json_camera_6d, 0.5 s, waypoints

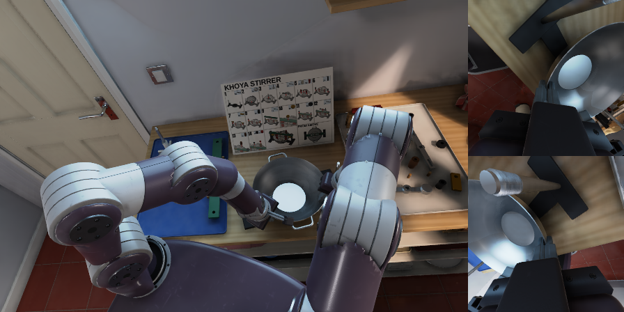R 296 139 899, -13 48 87, 92 39 -7, 4. L 121 197 895, 36 33 88, 52 -85 10, 6. Base. Camera 937, -18 -57 -80
{"right": {"position": [0.296, 0.139, 0.899], "rotation": [0.373, -0.789, 0.489, 0.918, 0.389, -0.072], "gripper": 0.004}, "left": {"position": [0.121, 0.197, 0.895], "rotation": [-0.773, -0.424, 0.473, 0.525, -0.845, 0.100], "gripper": 0.006}, "base": [0.000, 0.000, 0.000]}

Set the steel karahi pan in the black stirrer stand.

{"right": {"position": [0.297, 0.141, 0.902], "rotation": [0.392, -0.784, 0.482, 0.908, 0.414, -0.064], "gripper": 0.000}, "left": {"position": [0.122, 0.198, 0.897], "rotation": [-0.768, -0.426, 0.478, 0.523, -0.848, 0.083], "gripper": 0.000}, "base": [0.000, 0.000, 0.000]}
